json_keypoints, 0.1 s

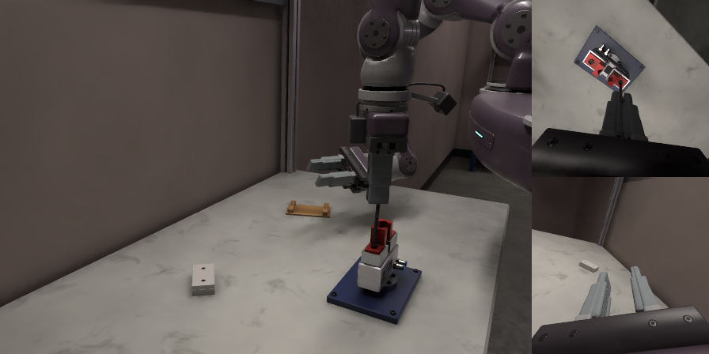R 412 -115 136, 68 73 4, 61 -60 51, 32. L 277 100 176, -1 1 -100, -27 96 1, 4. Base. Camera 238 702 378, 32 -90 -29, -94 -33 0
{"right": {"points": [330.3, -202.2, 130.8, 396.7, -99.3, 122.9, 428.2, -130.6, 149.5]}, "left": {"points": [278.7, 99.0, 296.2, 273.7, 111.4, 176.3, 280.3, 88.1, 176.1]}, "base": [0.0, 0.0, 0.000]}

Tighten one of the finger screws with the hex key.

{"right": {"points": [330.7, -202.4, 130.5, 397.0, -99.4, 122.8, 428.5, -130.7, 149.4]}, "left": {"points": [279.3, 98.9, 293.8, 280.1, 109.1, 173.8, 276.1, 89.5, 173.8]}}
